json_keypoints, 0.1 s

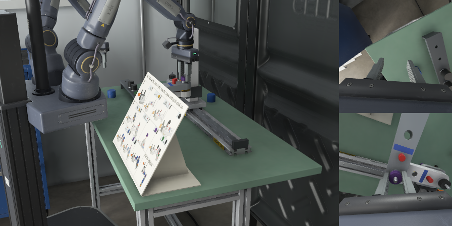R 436 -324 212, 0 2 -100, -6 100 2, 28. L 411 364 139, 0 0 -100, 65 -76 0, 53. Base. Camera -591 -1605 664, 56 75 -34, 80 -60 -2
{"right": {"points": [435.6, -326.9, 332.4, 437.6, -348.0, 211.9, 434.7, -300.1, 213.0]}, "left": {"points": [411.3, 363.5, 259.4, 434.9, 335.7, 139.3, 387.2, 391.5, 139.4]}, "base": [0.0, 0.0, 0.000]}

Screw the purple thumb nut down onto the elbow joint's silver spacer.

{"right": {"points": [435.6, -326.9, 332.9, 438.0, -355.5, 212.2, 434.2, -292.6, 213.7]}, "left": {"points": [411.3, 363.4, 259.4, 434.9, 335.5, 139.4, 387.1, 391.3, 139.5]}}
